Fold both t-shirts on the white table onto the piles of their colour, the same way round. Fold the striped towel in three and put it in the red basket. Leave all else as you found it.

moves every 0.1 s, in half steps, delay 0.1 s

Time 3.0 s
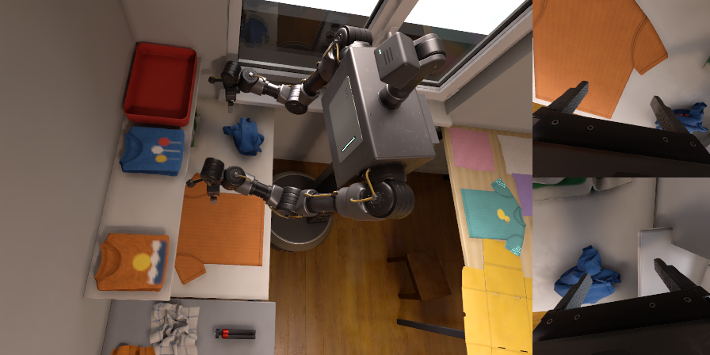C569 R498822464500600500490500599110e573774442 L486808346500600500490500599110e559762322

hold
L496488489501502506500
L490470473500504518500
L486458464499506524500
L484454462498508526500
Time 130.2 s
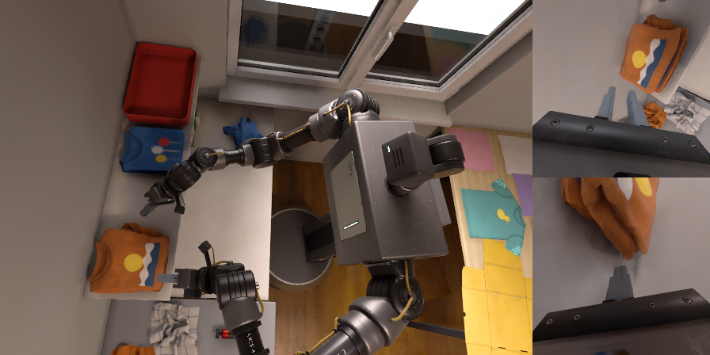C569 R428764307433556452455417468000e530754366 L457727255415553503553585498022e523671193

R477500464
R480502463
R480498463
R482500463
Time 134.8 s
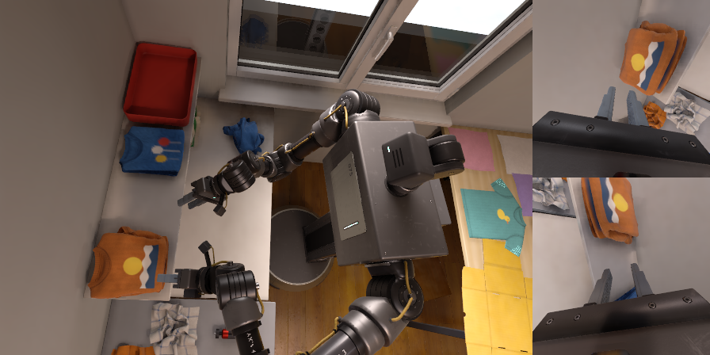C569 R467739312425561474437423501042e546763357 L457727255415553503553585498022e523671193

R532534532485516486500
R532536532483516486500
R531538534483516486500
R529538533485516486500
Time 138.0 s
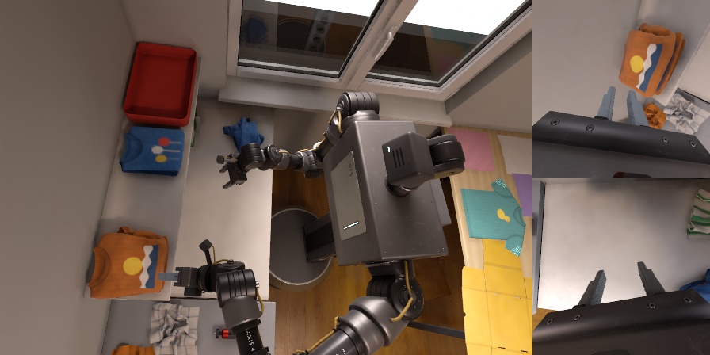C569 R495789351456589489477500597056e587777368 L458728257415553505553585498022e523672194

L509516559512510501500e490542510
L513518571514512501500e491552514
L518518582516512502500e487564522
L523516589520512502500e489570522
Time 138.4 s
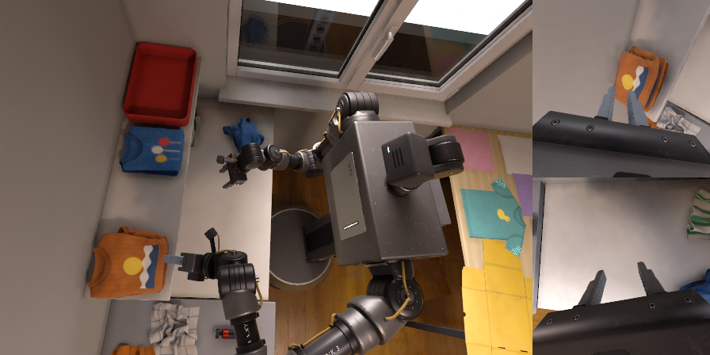C569 R495789351456589489477500597056e587777368 L460731271416552516553585502022e520680196

L526512596524512501500e493578523
L529510597526510502500e496592528
L531504591528506502500e502600529
L532502585531502501500e509604533
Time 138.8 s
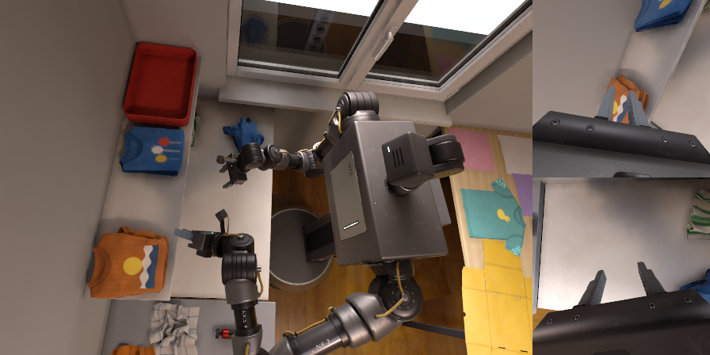C569 R495789351456589489477500597056e587777368 L466734291417547531553584513022e518696203

L530498574533498497500e517610535
L528494560536494496500e529614533
L525496545536488494500e542616534
R500498500 L521500527535482489500e550614540
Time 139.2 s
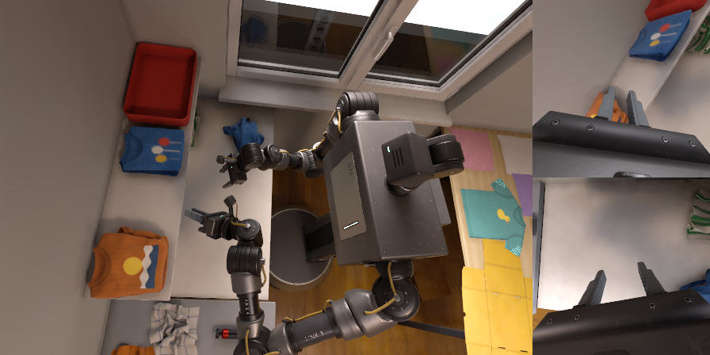C569 R495789351456589489477500597056e587777368 L471734306417540539554577535022e522719211

L517504508534478485500e558610542
L512514490531474482500e566604542
L510526474527470479500e573596541
L513540460526468475500e581586541
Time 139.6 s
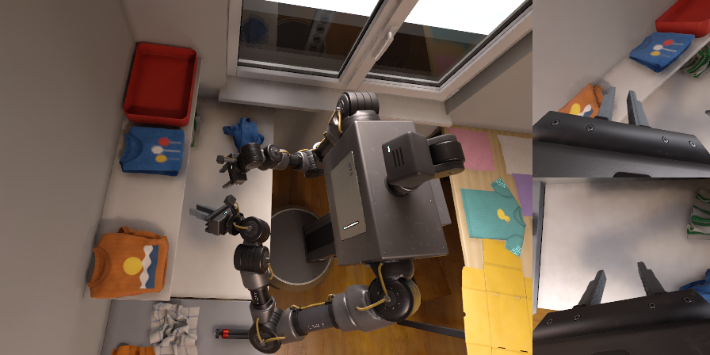C569 R495789351456589489477500597056e587777368 L474737307416542534554559560022e535744220

L516554448523468470500e584576537
L520566439522466468500
L529576435518468465500
L536582432514470464500e589552534
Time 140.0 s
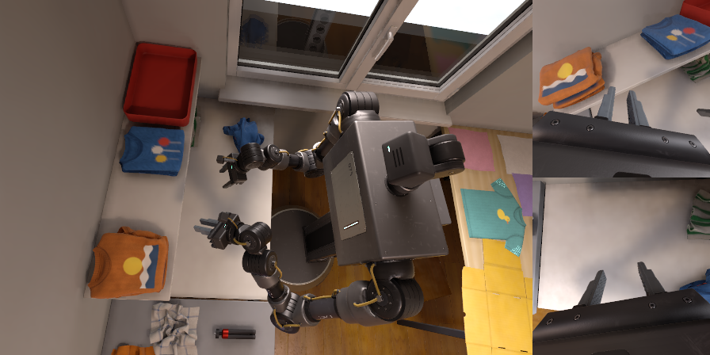C569 R495788351456589489477500597056e587777368 L478749295421556523548535581022e554762230

L545588436512470464500e581540522
L551586438510472465500e576530517
L554584442510476465500e577526521
L557576449509478469500e571520520
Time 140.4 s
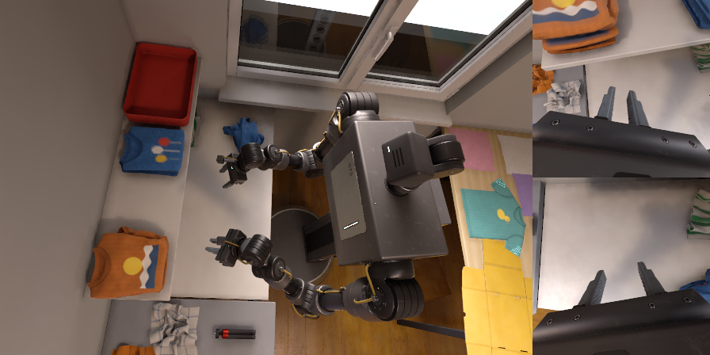C569 R495789351456589489477500597056e587777368 L488768282435574514537515592022e574773238

L557568457507482471500e564514518
L553556465506486475500e552510514
L543546473504488480500e542506512
L535536479504490484500e531504507
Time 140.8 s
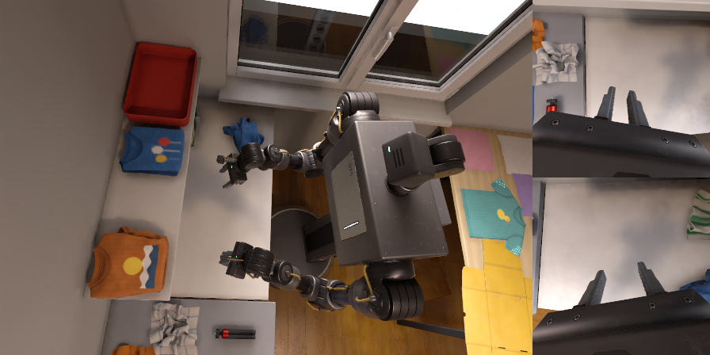C569 R495789351456589489477500597056e587777368 L500782273449585512527503596022e588776243

L524524485502494490500e520502502
L512512492499498496500e508502500
L503504497498498498500
L500500500
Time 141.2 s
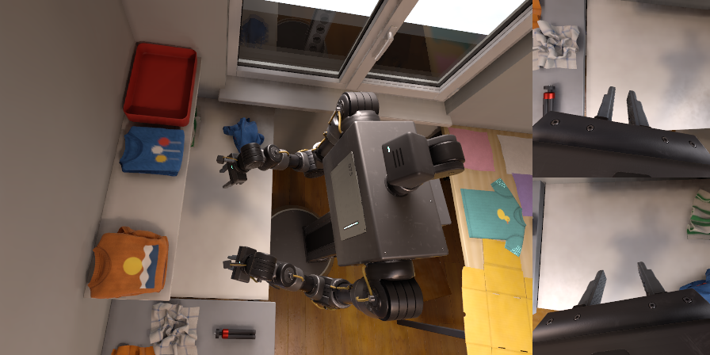C569 R495789351456589489477500597056e587777368 L504786270454588511524500597022e594777245

hold
hold
B500500501
B500500506
B500500515
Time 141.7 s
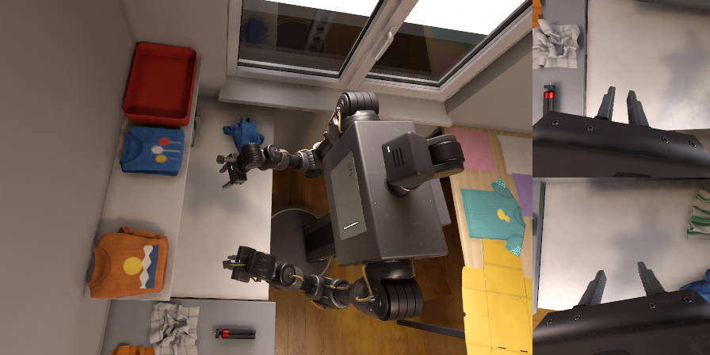C569 R495789351456589489477500597056e587777368 L504786270454588511523500597022e593777245

B500500524
R498500498 L500500498 B500500533
B500500541
R500500498 B500500548
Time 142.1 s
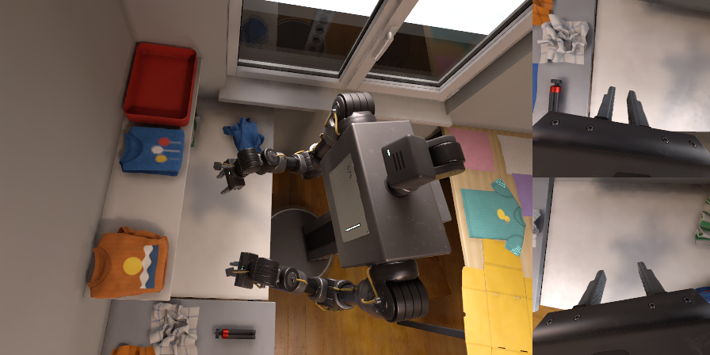C569 R493789343457589486470500595056e583777366 L507786263454588507516500599022e598777243

L500500498 B500500555
R500500498 B500500561
L502500498 B500500567
B500500573
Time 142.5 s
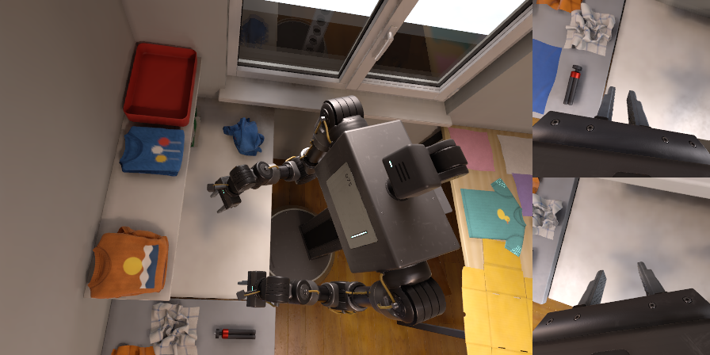C569 R489789322460589479455500589056e574777360 L516786246453588500500500600022e609777242

B500500577
B500500578
B500500579
B500500581
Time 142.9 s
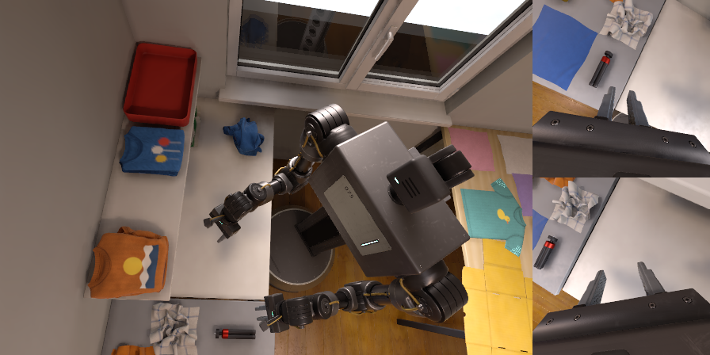C569 R490789293465589471436500577056e563777350 L534786225455588489477500597022e625777242

B500500582
B500500579
B500500578
B500500574
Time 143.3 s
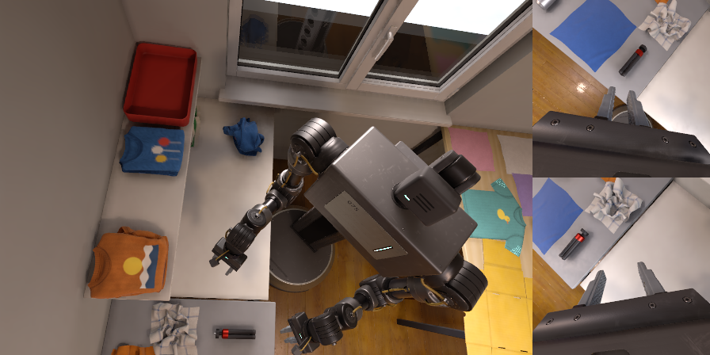C569 R498789263474589463419500558056e555777336 L558786208459588478454500589022e642777247

B500500571
B500500565
B500500561
B500500553
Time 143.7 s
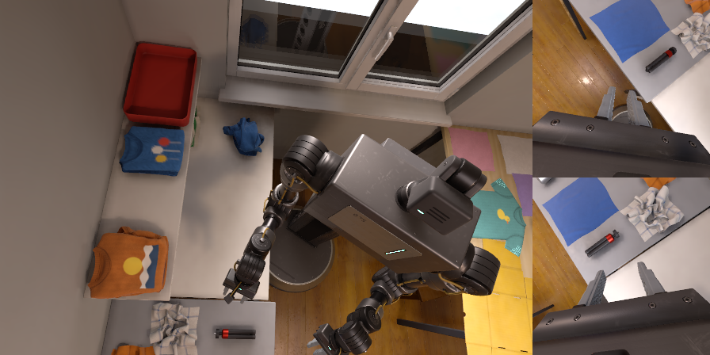C569 R511789238482589458408500539056e551777323 L581786198464588470436500577022e655777254

B500500546
B500500539
L498500502 B500500531
R500498502 B500500521
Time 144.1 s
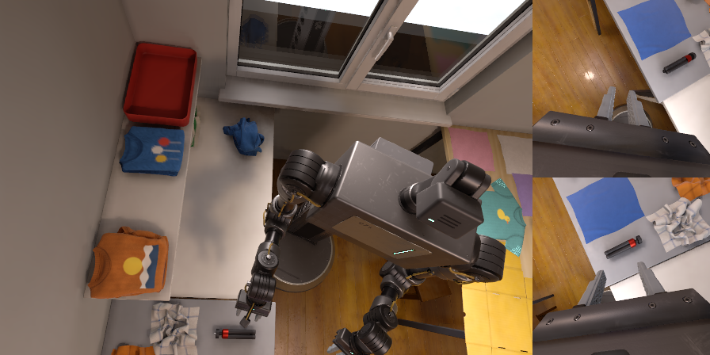C569 R523789224489589456403500525056e550777313 L598786194469588465425500566022e663777261

B500500513
R498500502 L498498500 B499500505
B491500501
B479500499
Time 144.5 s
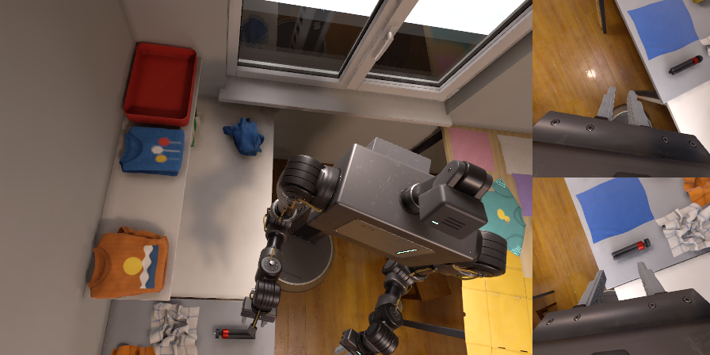C569 R527788220491589456402500521056e550777310 L603786194471588463422500563022e665777263

B465500499
B454500500
B445500500
B442500500
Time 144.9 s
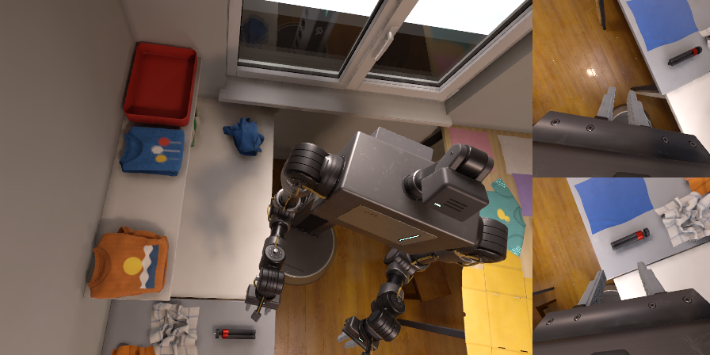C569 R532789233491589456402500521056e556777323 L608787206471589464422500563022e670777276

B440500500
B444500500
R498502498 B450500500
B460500500
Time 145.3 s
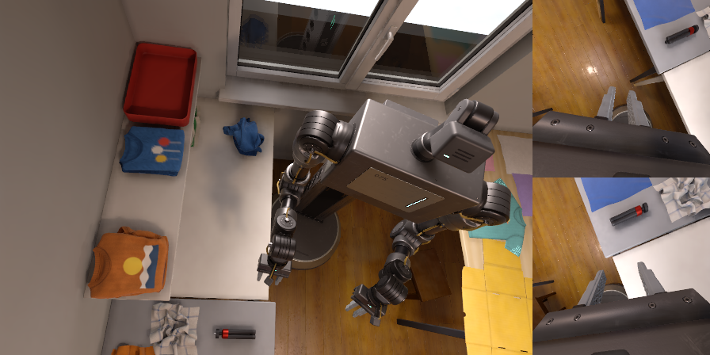C569 R541788257491589456402500521056e565777347 L617786230471588463422500563022e679777300

B472500500
B487500500
R496504491502500500500 B496500498
B500500493
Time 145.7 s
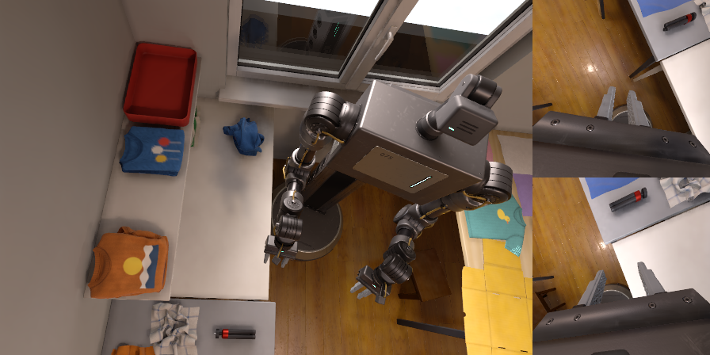C569 R546788270490589455402500521056e569777359 L622786243471588463422500563022e684777311

B501500486
B501500480
B500500474
L500500502 B500500468
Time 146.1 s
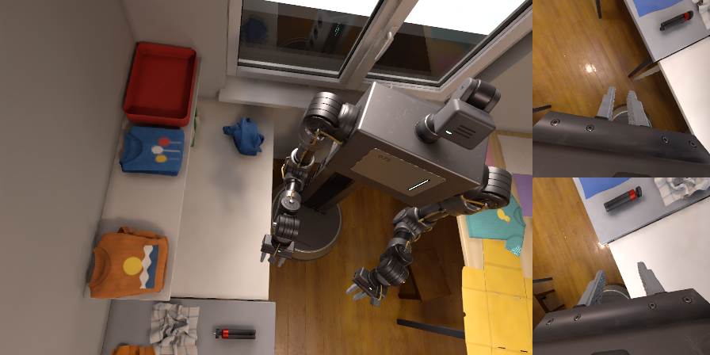C569 R542789272489589456403500525056e569777361 L618786242469588465425500566022e682777310

R498502500 B500500463
L497502497 B500500457
B500500452
B500500448
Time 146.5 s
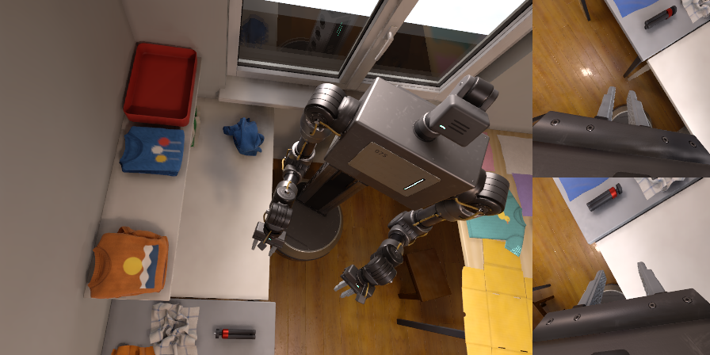C569 R533789283484589458406500535056e569777369 L604787245466588468432500574022e676777304

B500500443
B500500438
R500500500 B500500433
L500500500500502500500 B500500430
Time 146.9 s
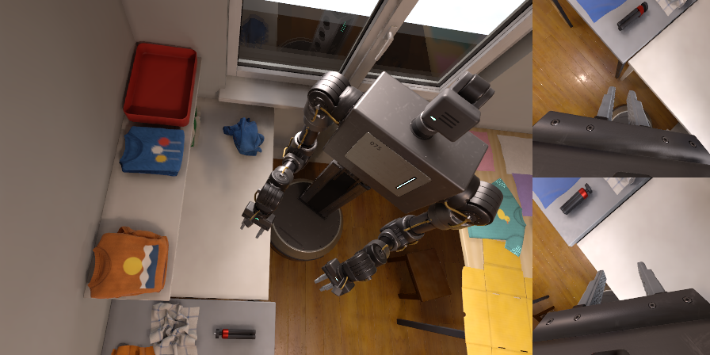C569 R522789302477589461414500551056e572777380 L585786252461588475446500584022e666777298

R500500502 L500498502 B500500428
B500500425
B500500421
B500500419
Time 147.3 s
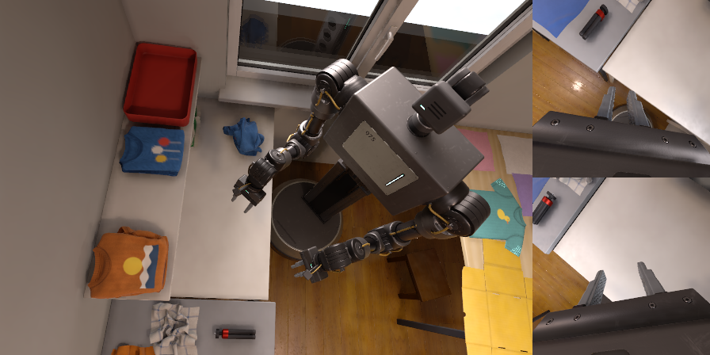C569 R511789328469589467427500569056e578777393 L563786265456588484467500594022e651777293

R500500500500502500500 B500500417
B500500418
L500500502 B500500416
R502498500 B500500415
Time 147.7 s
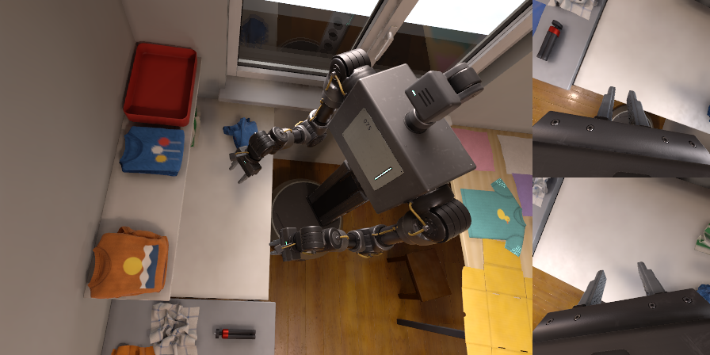C569 R507789360462589476448500585057e588777406 L541786286453588496492500600022e634777290

B500500414
B500500416
B500500417
B500500420
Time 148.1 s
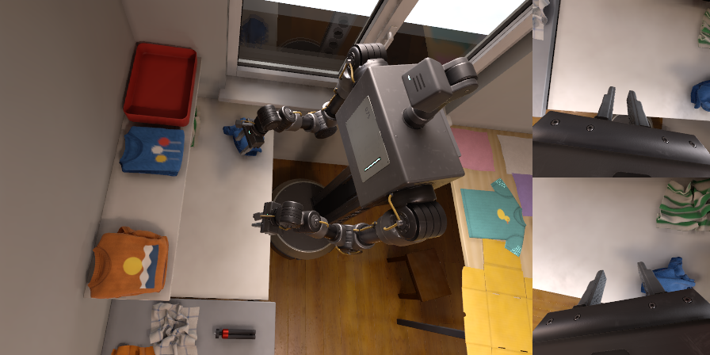C569 R512789392457589487471500596057e602777416 L525786312454588508517500598022e616777292

R500500500 B500500420
B500500424
B500500426
B500500430
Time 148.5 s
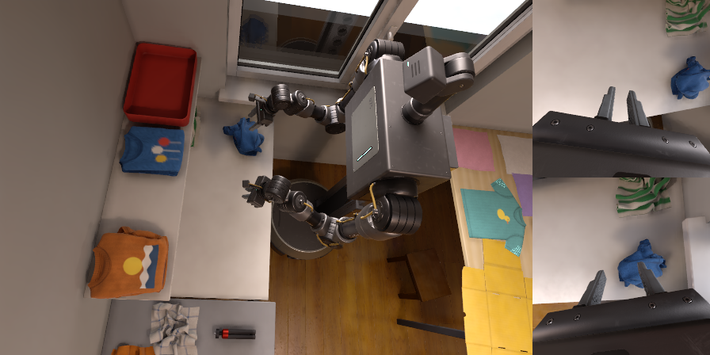C569 R523789420455589498495500600056e616777422 L517786340457588519541500591022e601777299

L500500498 B500500433
B500500437
B500500442
B500500447
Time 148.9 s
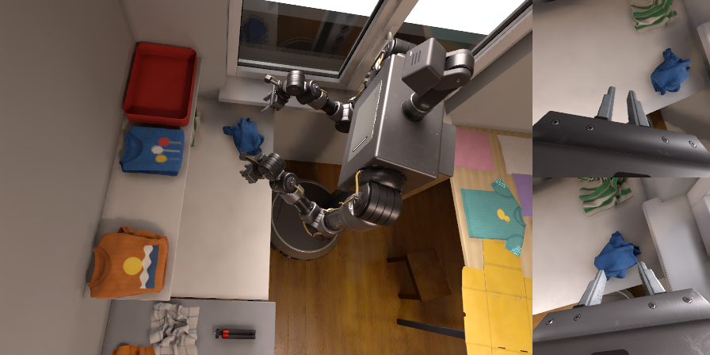C569 R538789442455589507516500599056e630777424 L516786364462588527559500581022e589777307

B500500451
B500500457
R498500498 L500500498 B500500462
B500500468
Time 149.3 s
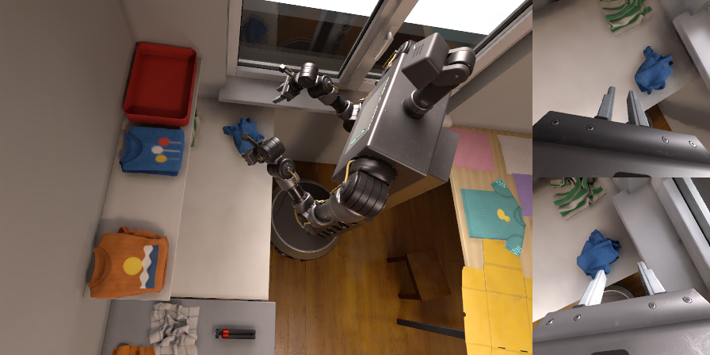C569 R552789455457589514531500595056e639777424 L518786382467588533570500571022e581777314

R498500500500498500500 B500500474
B500500479
L498500498 B500500486
L498500498500498500500 B500500492
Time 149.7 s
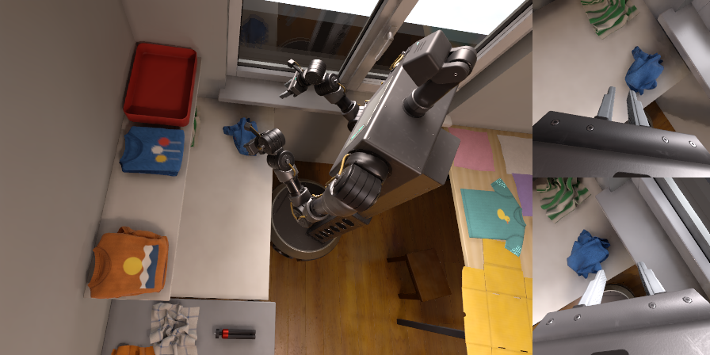C569 R560789462458589517537500593056e644777423 L520786391469588535576500565022e578777318

R500498498
hold
R500500500
hold
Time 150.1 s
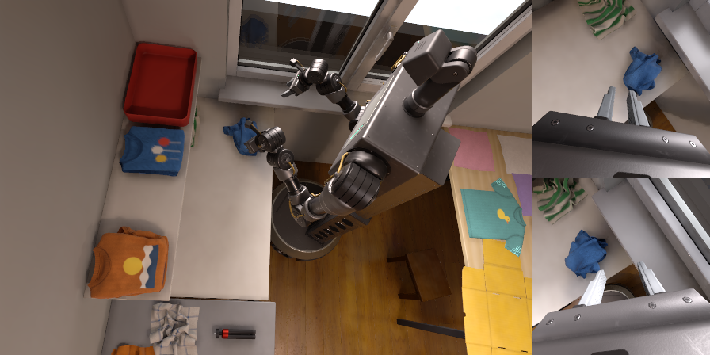C569 R561788462458589518539500592056e645777423 L521786393470588535576500565022e577777319

hold
R485510495500496500500 L494508501500500500528
R470520489500494500500 L485516501
R458528486500492500500 L479520501500498500500
R452530485500492498500 L477522501
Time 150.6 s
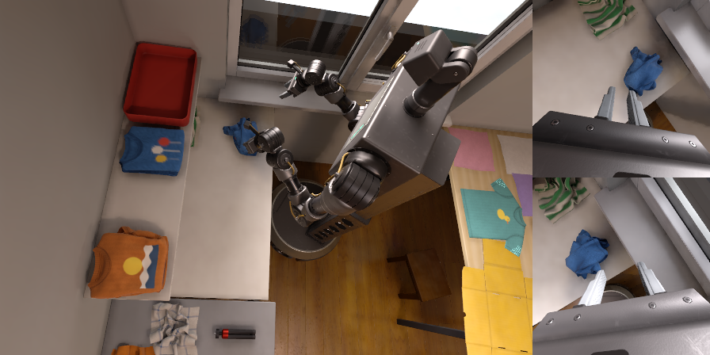C569 R558791461458589517537500593056e644777423 L519788393470588535576500565024e577777319

R451532483498492498500 L477524501500498500500
R448534484498492500500 L477526501
R449538482500492502500 L477526503
R449538482500492500500 L477526501502498500500
